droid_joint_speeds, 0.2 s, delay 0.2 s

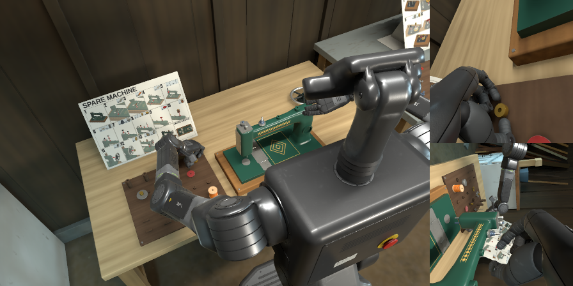R joints 8 62 -7 122 -73 53 85, 400 -213 280, 66 32 -68, -27 95 18, 10, tips 15 29 124, 15 64 125, 6 43 75, -10 40 66, -22 39 59. L joints 48 20 -47 42 79 -53 -61, 581 174 0, 0 0 -100, -52 85 0, 17, tips 17 -24 107, 17 -69 108, 6 -44 74, -10 -40 66, -21 -39 59. Torso joints 371. Base. Camera -245 318 1036, 64 -18 -75, -36 -93 -8

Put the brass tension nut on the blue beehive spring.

[0.00, 0.00, 0.00, 0.00, 0.00, 0.00, 0.00, 0.90, 0.000, 0.000, 0.000, 0.000, 0.000, 0.000, 0.000, 0.000, 0.000, 0.000, 0.000, 0.000, 0.000, 0.000, 0.000, 0.00, 0.00, 0.00, 0.00, 0.00, 0.00, 0.00, 0.87, 0.005, -0.020, 0.000, 0.002, 0.022, 0.000, 0.000, 0.000, 0.000, 0.000, 0.000, 0.000, 0.000, 0.000, 0.000, 0.000, 0.000, 0.000, 0.00]
